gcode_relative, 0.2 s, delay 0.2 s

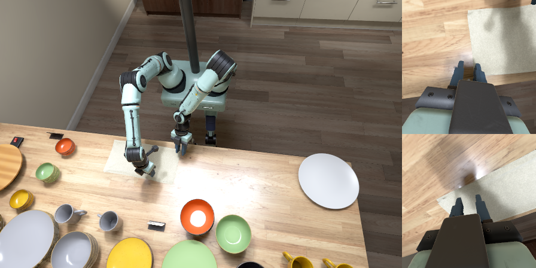R 513 -141 76, 0 0 -100, -34 -94 0, 32. L 378 -7 72, 41 -8 -91, -31 -95 -6, 26. Camera 842 243 1143, -47 -13 -87, -16 99 -6

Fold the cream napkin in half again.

T1 G91 G1 X-0.4 Y37.2 Z-11.0 A-0.1 B0.0 C7.6 S31.8
T2 G91 G1 X-8.6 Y-8.1 Z-7.8 A-2.2 B-2.9 C6.7 S26.0
